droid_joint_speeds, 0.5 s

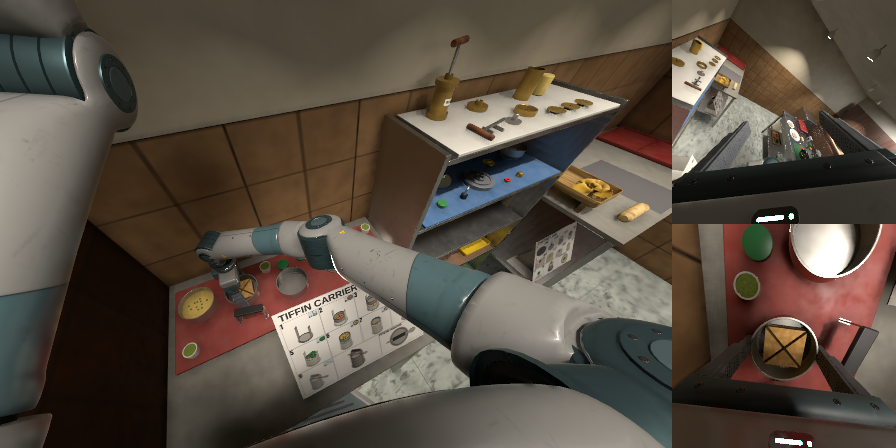R joints 64 -18 -99 46 -109 73 -29, 572 212 48, 0 0 -100, -99 -13 0, 113. L joints 104 -6 -6 96 101 -93 70, 342 -85 990, -23 -94 -24, -63 -4 77, 128. Torso joints 934. Head -15 48. Camera 133 -19 807, 64 -17 -74, -26 -97 0

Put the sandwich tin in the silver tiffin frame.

[0.11, 0.07, 0.04, 0.23, 0.04, 0.11, 0.12, 0.19, 0.00, 0.00, 0.00, 0.00, 0.00, 0.00, 0.00, 0.00, 0.000, 0.00, 0.00]
